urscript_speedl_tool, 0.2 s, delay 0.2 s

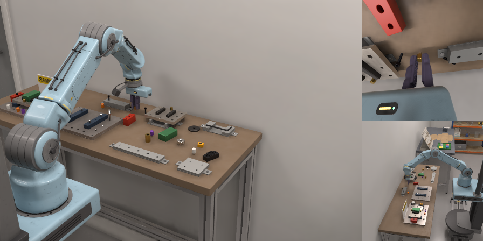R -194 704 1605, 0 100 0, -87 0 50, 10. Base. Camera 743, 0 43 90, 100 0 0

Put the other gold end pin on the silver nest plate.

speedl(in_tool([0.047, -0.103, -0.084, 0.00, 0.00, 0.02]), a=5)
rq_move(254)
set_base([0.000, 0.000, 0.00])
